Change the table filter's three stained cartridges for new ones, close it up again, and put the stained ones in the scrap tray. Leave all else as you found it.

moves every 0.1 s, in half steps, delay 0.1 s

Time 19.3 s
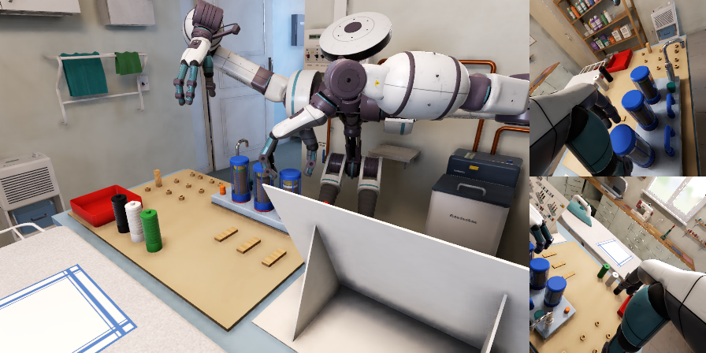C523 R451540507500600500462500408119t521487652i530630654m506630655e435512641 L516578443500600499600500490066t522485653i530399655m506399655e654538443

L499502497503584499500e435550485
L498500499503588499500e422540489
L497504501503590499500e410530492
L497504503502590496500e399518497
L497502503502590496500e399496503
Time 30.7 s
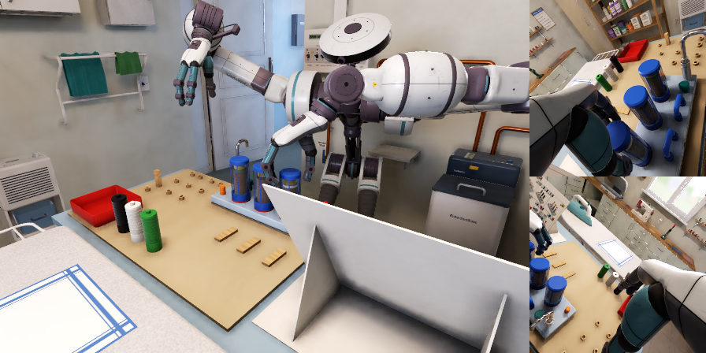C523 R451540507500600500462500408119t521487652i530630654m506630655e435512641 L516582443500600499599500514065t521485654i530399655m506400655e656531445

hold
Lm500501500
Lt500496500i500504500m500504500
L500500500t500495500i500505500m500505500
Li500505500m500505500
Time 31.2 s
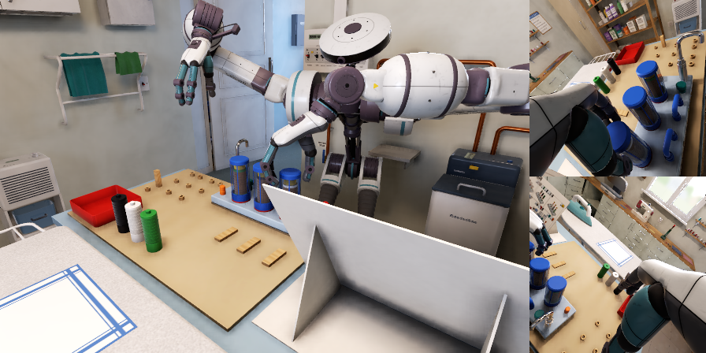C523 R451540507500600500462500408119t521487652i530630654m506630655e435512641 L516582443500600500599500513061t521483654i530401655m506402655e656532445

Lt500496500i500505500m500505500
Lt500496500i500506500m500505500
Lt500496500i500506500m500505500
Lt500501500i500501500m500505500
Lt500499500i500503500m500501500
L502500501500496500500t501487498i500510498m500503499
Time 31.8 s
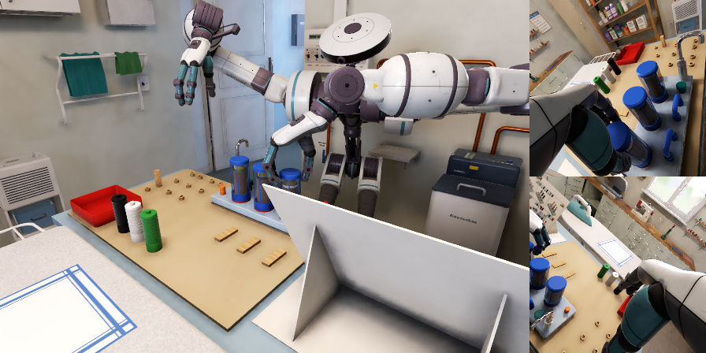C523 R451540507500600500462500408119t521487652i530630654m506630655e435512641 L516582443500600500599500513051t521479654i529407655m506410655e656532445

L502498501500488500500t502475495i500517497m500506498
L502496501500478500500t503469493i500521495m500509497
L501496498500470500500m500509497
L500496500500460500500t503470493i499522495m500511497e493462510
L498496499500452500500
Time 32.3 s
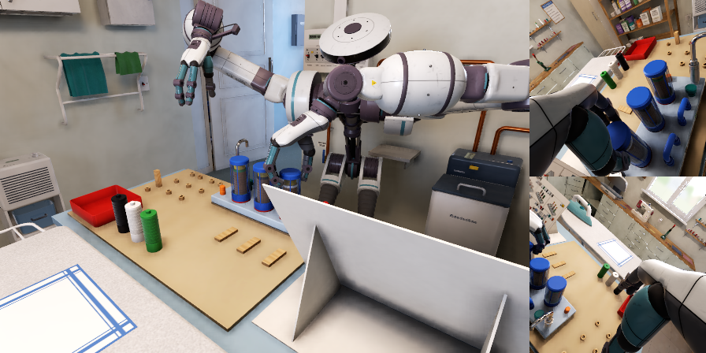C523 R451540507500600500462500408119t521487652i530630654m506630655e435512641 L516582443500600500596500528047t521477653i530408655m506411654e656530445

L498496499498448499500
L500496500498444499500
L500496500498444499500e466458509
L500496500498444499500e457456510
L500496500498442499500e450460509
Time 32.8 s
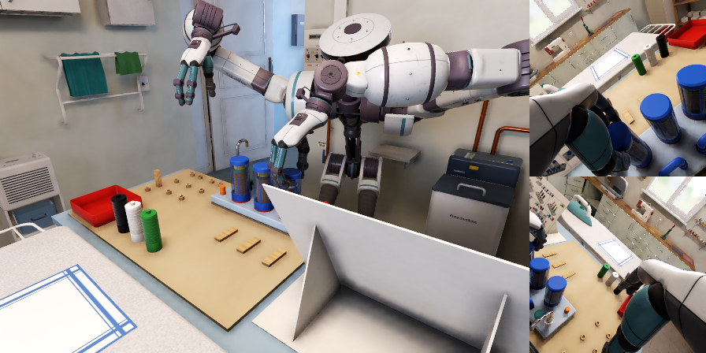C523 R451540507500600500462500408119t521487652i530630654m506630655e435512640 L516582443499600501571500570047t521477653i530409655m505412654e650519448

L498496499498442499500e446476505
L497496501499444497500e443504496
L498496499501444498500t505468493m501508498
L498496499501444498500
L498496499499444497500
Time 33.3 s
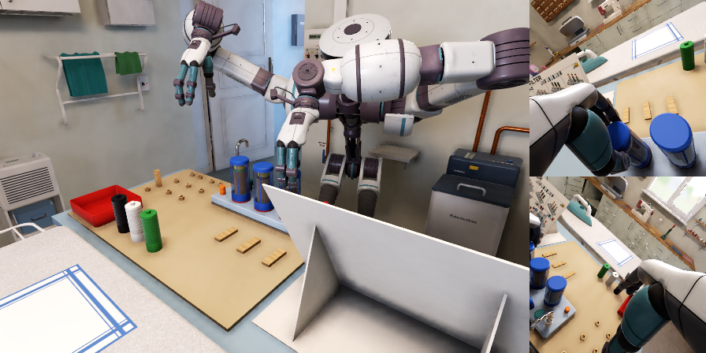C523 R451540507500600500462500408119t521487652i530630654m506630655e435513640 L516582443499600501525500597047t520478653i530410655m505412654e637516448

L497498501499442497500e433480511
L496498500499442497500e434480513
L496496500499444497500e436472518
L496496500501448498500e440474518
L496496498501454498500e451486514
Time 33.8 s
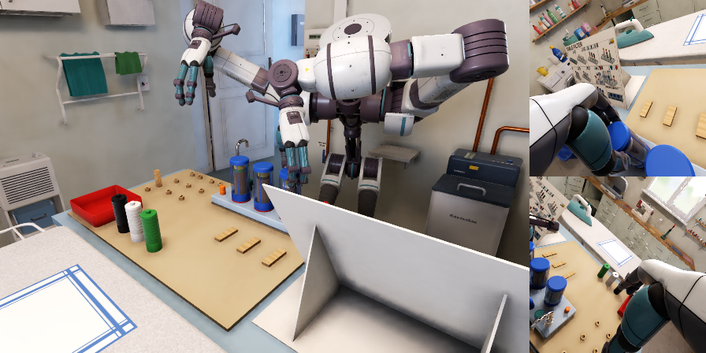C523 R451540507500600500462500408119t521487652i530630654m506630655e435512640 L516582443499600500472500596047t519478653i530410655m506412654e621511451

L496496498501460498500
L496496498501468498500
L496496498500478500500t507468492
L497494497500488500500
hold
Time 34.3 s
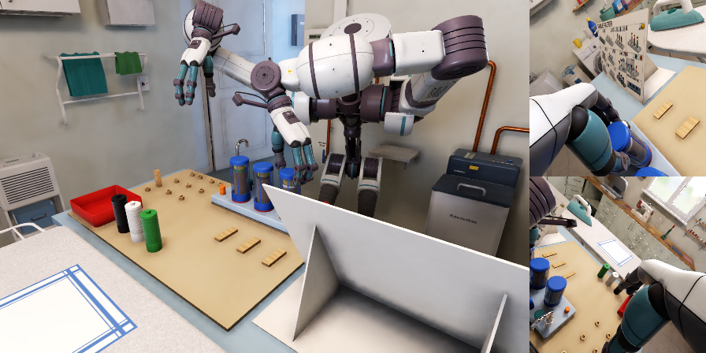C523 R451540507500600500462500408119t521487652i530630654m506630655e435512640 L516582443500600500441500581047t518478653i530410655m506412655e612510453

hold
Lt508471493i499518495
Lt504487498i500508498m500504499
Lt499500500i501500500m500499500
Lt499500500i500499500
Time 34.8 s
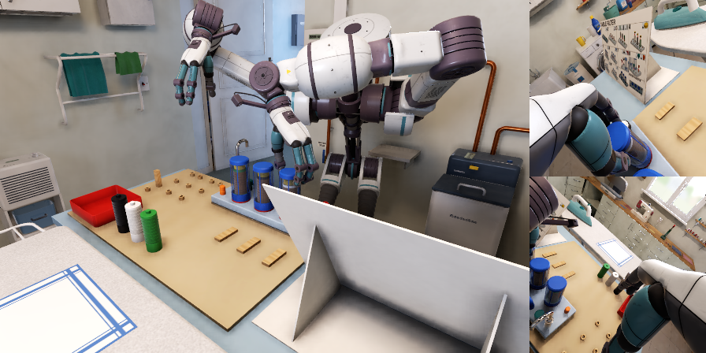C523 R451540507500600500462500408119t521487652i530630654m506630655e435512641 L516582443500600500440500580047t519478653i529409655m505412655e611510453

L498496499t501500500
Lt501500500i500499500m500499500
Lt501501500i500498500m500498500
Lt501504500i500494500m500493500
Lt503506500i500492500m500490500
Lt502504500
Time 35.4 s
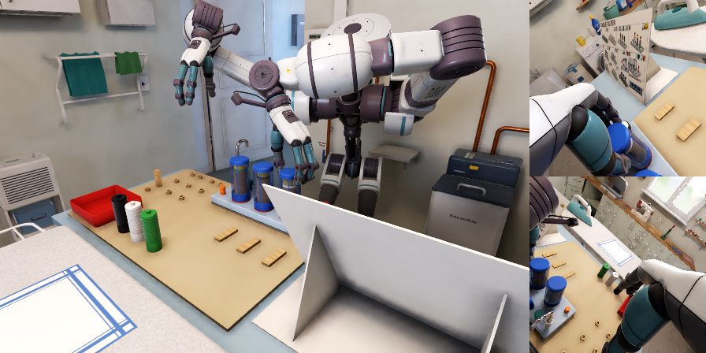C523 R451540507500600500462500408119t521487652i530630654m506630655e435512641 L516581443500600500440500580055t518482653i530406655m505407655e611510453

Lt502501500m500496500
hold
hold
L500502500500508500500
L500506500500522500500
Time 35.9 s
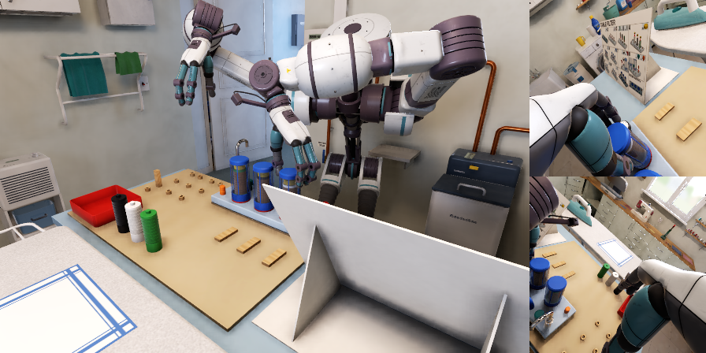C523 R451540507500600500462500408119t521487652i530630654m506630655e435512640 L516581443500600500441500580065t521485653i530399655m505399655e611510453

L502506501500540500500e533498494
L502504501500556500500e551496493
L500500500500570500500e567502489
L500500500501580503500e582512485
L501498498501584503500e594522483
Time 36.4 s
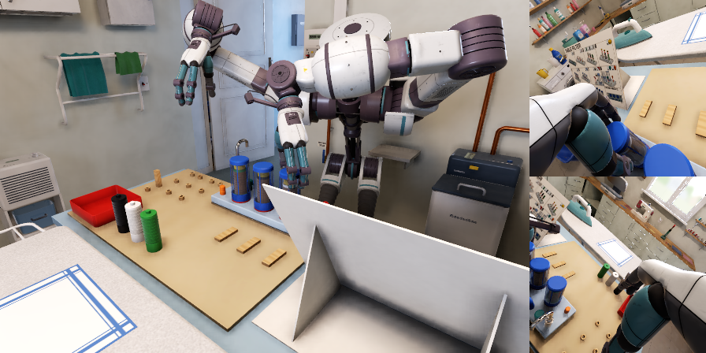C523 R451540507500600500462500408119t521487652i530630654m506630655e435512641 L516582443501600500486500599065t521485653i530399655m505399655e621510451

L503500499501586503500e596532484
L503502499501586503500e595540486
L501498498501586503500e590546488
L500500500501586503500e579552488
L502500501501584503500e567552489
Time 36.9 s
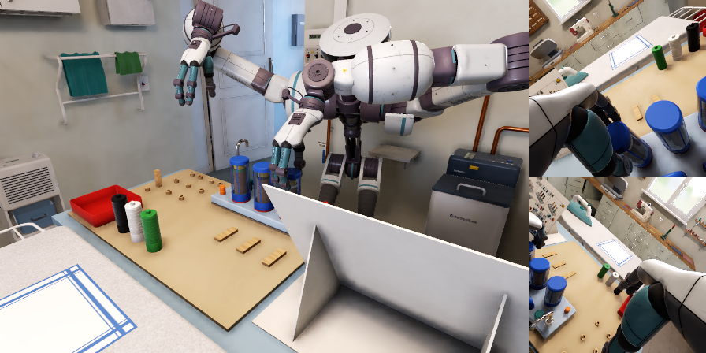C523 R451540507500600500462500408119t521487652i530630654m506630655e435513641 L516582443501600499562500578065t521485653i530399655m505399655e644518448

L503498499503580503500e551550491
L501502498504576502500e534552491
L499500497503568503500e517550490
L499500497503552503500e508542490
L498498499502534501500
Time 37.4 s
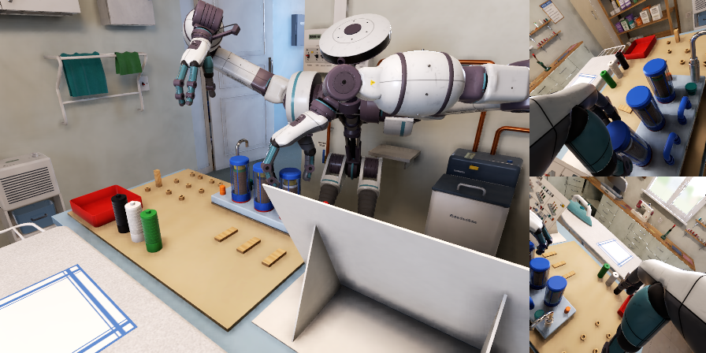C523 R451540507500600500462500408119t521487652i530630654m506630655e435513640 L516582443500600499598500520065t521485653i530399655m505399655e656531445

L499498502502516501500
hold
hold
Lt500497500i500502500m500503500
Lt500494500i500505500m500506500
hold
